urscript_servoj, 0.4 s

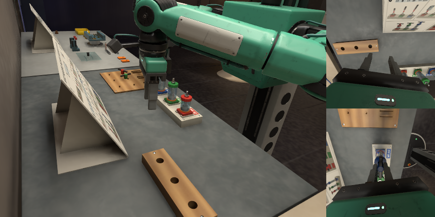R joints 99 47 -89 130 -81 92 -18, 424 -162 161, 0 0 -100, -98 -19 0, 18. L joints 94 35 -83 88 -87 99 -142, 646 178 185, 0 0 -100, -26 -96 0, 49. Torso joints 579. Base. Camera 888 658 453, -45 -76 -48, -88 47 7
servoj([1.7214, 0.8133, -1.5500, 2.2625, -1.4121, 1.6015, -0.3090]) # right
rq_move(214) # right
servoj([1.6397, 0.6059, -1.4547, 1.5382, -1.5225, 1.7246, -2.4698]) # left
rq_move(141) # left
set_torso([0.579])
set_base([0.000, 0.000, 0.0000])

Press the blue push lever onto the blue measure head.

servoj([1.7130, 0.8150, -1.5552, 2.2645, -1.4238, 1.5965, -0.3099]) # right
rq_move(255) # right
set_base([0.000, 0.000, 0.0002])
